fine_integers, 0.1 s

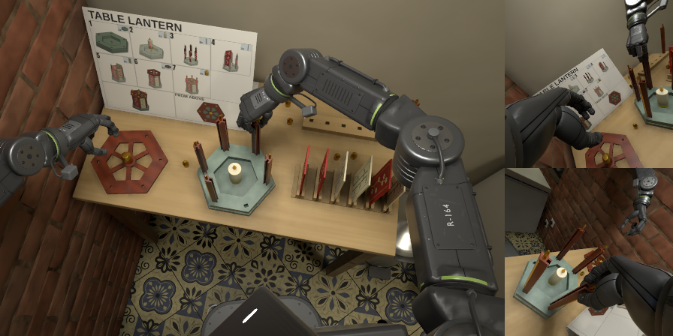R 566 -21 202, 0 0 -100, -23 97 0, 10, tips 13 28 105, 20 48 106, 6 52 105, -8 35 52, -18 34 47. L 532 299 260, 3 -27 -96, -88 45 -15, 30, tips 12 -18 105, 20 -60 105, 6 -61 105, -8 -34 55, -18 -33 50. Base. Camera 151 25 1063, 34 -3 -94, -9 -100 0
56622,-2050,20188,-3622,31203,18,952,1328,2822,10526,2003,4849,10581,554,5219,10534,-829,3453,5213,-1811,3368,4704,53171,29908,25968,15461,-25713,3826,2966,1228,-1816,10455,2020,-6032,10504,556,-6052,10525,-800,-3351,5527,-1822,-3296,4976,0,0,0

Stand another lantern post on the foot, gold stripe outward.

56562,-2119,19401,-3635,31197,14,0,1373,3325,10409,1997,4633,10518,545,5046,10471,-836,3419,5234,-1787,3368,4697,53166,29901,25973,15462,-25714,3815,2915,1244,-1865,10456,2019,-6036,10503,554,-6056,10522,-802,-3344,5525,-1812,-3297,4985,0,1,0
